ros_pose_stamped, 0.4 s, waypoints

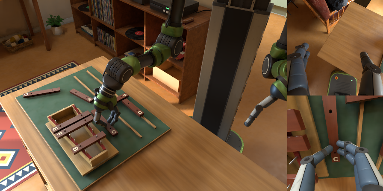R 568 -294 41, 2 0 -100, -93 36 -2, 9, tips 0 -14 144, 12 12 146, -12 12 146. L 491 261 237, 59 6 -81, 10 -100 0, 126, tips 0 75 145, 12 -74 147, -12 -74 147. Base. Camera 1075 168 752, -66 -38 -65, -50 86 0
right_pose: {position: {x: 0.5681, y: -0.2941, z: 0.0412}, orientation: {x: -0.566, y: 0.824, z: -0.006, w: 0.006}}
right_gripper: {position: 0.0088}
right_thumb: {thumb_x: 0.0000, thumb_y: -0.0139, thumb_z: 0.1442}
right_index: {index_x: 0.0115, index_y: 0.0121, index_z: 0.1461}
right_middle: {middle_x: -0.0115, middle_y: 0.0121, middle_z: 0.1460}
left_pose: {position: {x: 0.4912, y: 0.2605, z: 0.2365}, orientation: {x: -0.950, y: -0.047, z: -0.309, w: 0.015}}
left_gripper: {position: 0.1261}
left_thumb: {thumb_x: 0.0000, thumb_y: 0.0752, thumb_z: 0.1454}
left_index: {index_x: 0.0115, index_y: -0.0741, index_z: 0.1465}
left_middle: {middle_x: -0.0115, middle_y: -0.0741, middle_z: 0.1465}
base: {forward: 0.0000, left: 0.0000, turn_left: 0.000}

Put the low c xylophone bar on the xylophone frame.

right_pose: {position: {x: 0.5684, y: -0.2962, z: 0.0724}, orientation: {x: -0.551, y: 0.833, z: -0.022, w: 0.034}}
right_gripper: {position: 0.0000}
right_thumb: {thumb_x: 0.0000, thumb_y: 0.0033, thumb_z: 0.1360}
right_index: {index_x: 0.0115, index_y: -0.0018, index_z: 0.1401}
right_middle: {middle_x: -0.0115, middle_y: -0.0018, middle_z: 0.1401}
left_pose: {position: {x: 0.4914, y: 0.2606, z: 0.2364}, orientation: {x: -0.950, y: -0.047, z: -0.309, w: 0.015}}
